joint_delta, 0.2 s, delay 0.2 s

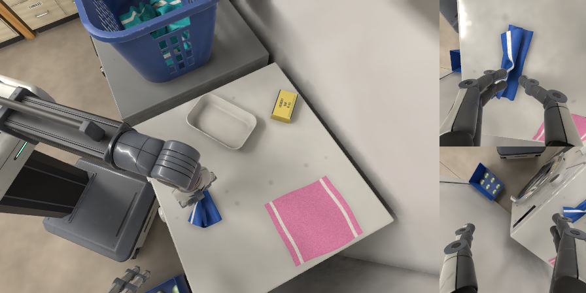R joints -6 104 196 0 -104 -84, 644 -107 1024, 0 0 -100, 0 100 0, 126, tips 0 -75 146, 12 74 147, -12 74 147. L joints -1 94 205 0 -94 -125, 672 163 909, -1 0 -100, 58 82 -1, 19, tips 0 19 146, 12 -18 147, -12 -17 147. Torso joints 607. Camera 801 94 1508, -18 32 -93, 94 33 -7

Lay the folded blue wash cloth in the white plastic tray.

L486502476502503908492t500496499i500503499m500504499
